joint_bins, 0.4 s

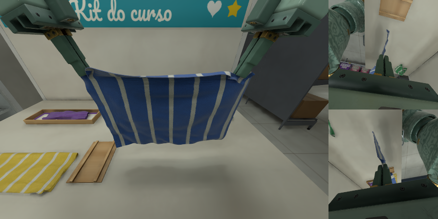R joints 149 40 -91 83 -94 129 -81, 500 -175 1154, 0 31 -95, -100 0 0, 2. L joints 151 40 -92 83 -93 129 -82, 499 179 1158, 0 -32 -95, 100 0 0, 2. Torso joints 158. Base. Head 0 32. Camera 244 0 1211, 85 0 -52, 0 -100 0

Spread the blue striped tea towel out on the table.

122 158 154 197 146 111 183 0 126 157 153 194 146 115 180 0 128 128 128 128 128 128
